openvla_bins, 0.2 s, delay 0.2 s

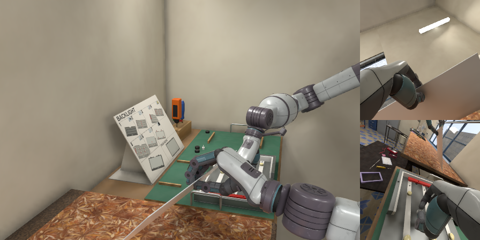R 251 232 1238, 1 96 28, -65 22 -73, 0, tips 24 43 133, 28 70 136, 9 55 83. L 41 139 767, -73 36 59, 43 90 -1, 0, tips 22 -46 152, 29 -62 153, 5 -63 153. Base. Camera 599, -1 -96 -28

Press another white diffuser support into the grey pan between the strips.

128 132 129 128 128 128 0 128 128 128 128 128 128 128 128 128 128 128 128 128 128 128 0 128 128 128 128 128 128 128 128 128 128 128 128
